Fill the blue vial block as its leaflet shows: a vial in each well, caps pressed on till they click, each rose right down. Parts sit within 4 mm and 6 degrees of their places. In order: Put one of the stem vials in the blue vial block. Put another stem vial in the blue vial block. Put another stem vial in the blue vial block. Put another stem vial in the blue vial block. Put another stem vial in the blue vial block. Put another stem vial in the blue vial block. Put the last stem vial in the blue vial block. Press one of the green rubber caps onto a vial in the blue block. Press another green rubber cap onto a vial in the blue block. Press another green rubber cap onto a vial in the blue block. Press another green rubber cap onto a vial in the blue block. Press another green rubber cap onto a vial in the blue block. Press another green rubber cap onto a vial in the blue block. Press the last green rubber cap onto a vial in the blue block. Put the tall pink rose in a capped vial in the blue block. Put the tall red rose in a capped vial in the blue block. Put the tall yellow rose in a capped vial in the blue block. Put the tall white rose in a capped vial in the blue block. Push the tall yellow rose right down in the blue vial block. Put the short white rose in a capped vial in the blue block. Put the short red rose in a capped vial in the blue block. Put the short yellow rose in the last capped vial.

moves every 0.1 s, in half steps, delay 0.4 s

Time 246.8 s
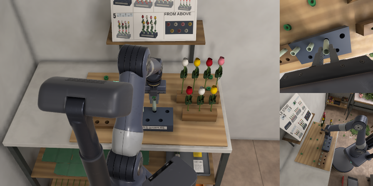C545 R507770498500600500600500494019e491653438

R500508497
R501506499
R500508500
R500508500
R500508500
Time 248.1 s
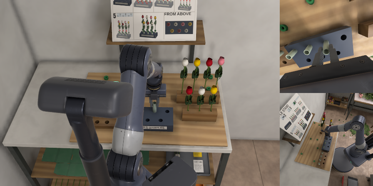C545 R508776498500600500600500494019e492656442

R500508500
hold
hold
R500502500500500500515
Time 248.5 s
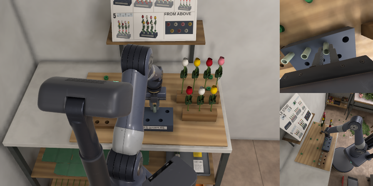C545 R508781498500600500600500494019e493658445

hold
hold
hold
hold
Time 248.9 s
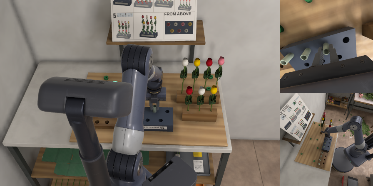C545 R508781498500600500600500494019e493658445

hold
R500494497
R500486497
R499474499
R499458499
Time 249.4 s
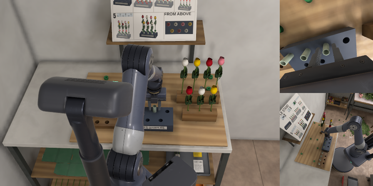C545 R508782498500600500600500494034e493659446

R499456499
R500468500
R500482500
hold
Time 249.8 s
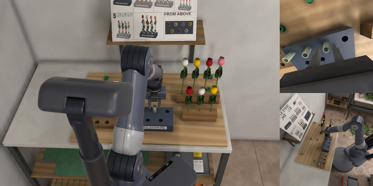C545 R508778498500600500600500494034e493657444

hold
hold
R489500500
R474500502
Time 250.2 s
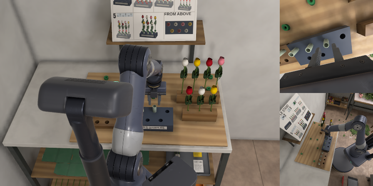C545 R507772498500600500600500494034e492654439

R453500503
R435500505
R425500506
R422500506
R422498506
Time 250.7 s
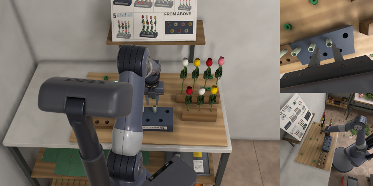C545 R504772498500600500600500494034e490654440

R422498506
R422500506
R422502506
R425500506
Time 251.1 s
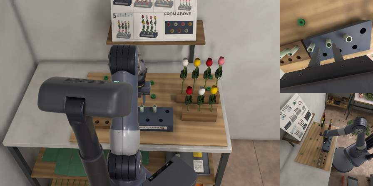C545 R487772499501600500600499494034e483653440

R422500506501500501500
R429506504
R441516505
R462536504
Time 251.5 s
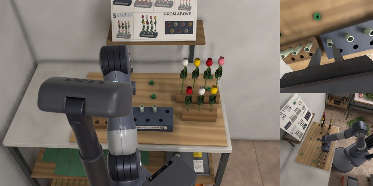C545 R470772500501600500600499494034e476654440

R484554501
R497550500
R500532500
R501514499
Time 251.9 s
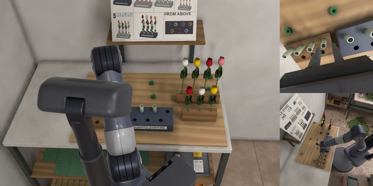C545 R456775501501600500600500494034e468656442

hold
hold
hold
R500498500500500500494
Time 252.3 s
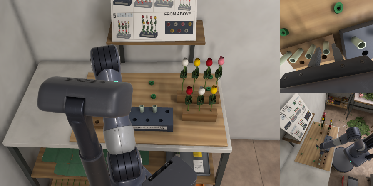C545 R455784501500600500600500494034e466660448

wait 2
R500500497500500500494
hold
R501498499500500500494
hold
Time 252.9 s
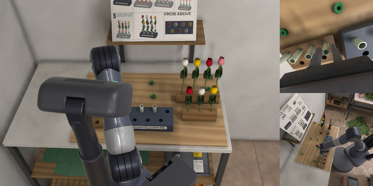C545 R455784501500600500600500494028e466661449

R500498500500500500494
hold
R501500499500500500494
R501500499
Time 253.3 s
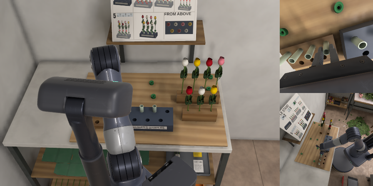C545 R455784501500600500600500494019e466661449

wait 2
R499486499
R500472497
R501450499
R503430500
R501418499
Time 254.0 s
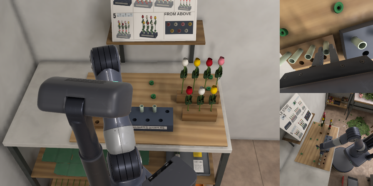C545 R455784501500600500600500494019e466661449

R504416496
R517430497
R534446501
R557470498
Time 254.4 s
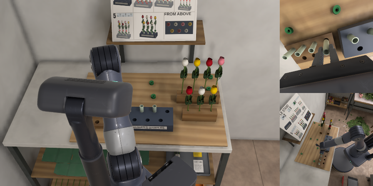C545 R455774501500600500600500494019e467656443

R575488494
R585496493
R586500492
R586502492
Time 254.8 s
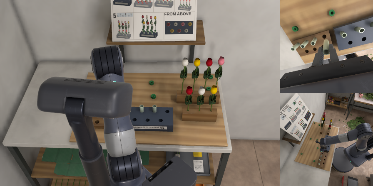C545 R458759501500600500600500494019e471650434

R585502490
R584500492
R584498492
R584498492
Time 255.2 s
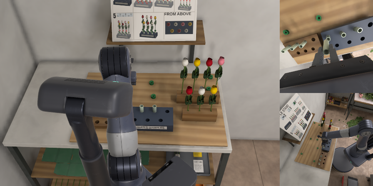C545 R476757500500600500600500494019e478649432

R585498490
R586500492
R584502494
R578506494
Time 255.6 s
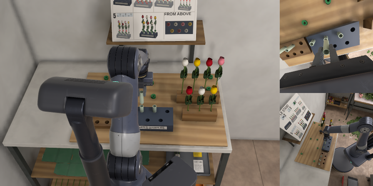C545 R495757499500600500600500494019e485649431

R565514493
R541538494
R518554499
R506550500
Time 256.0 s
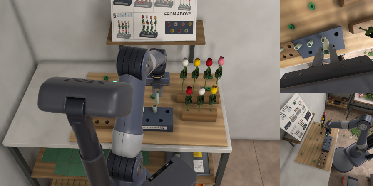C545 R513758498500600500600500494019e492650432

R501534499
R500518497
hold
hold
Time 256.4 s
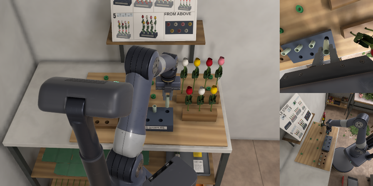C545 R523765497500600500600500494019e498654437

hold
hold
hold
R497498500
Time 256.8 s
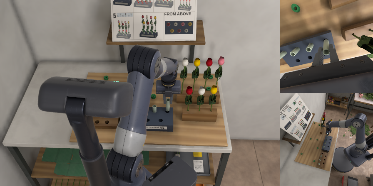C545 R524770497500600500600500494019e499655439

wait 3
R500504497
R500506497
R499508499
R499506499
R499506499
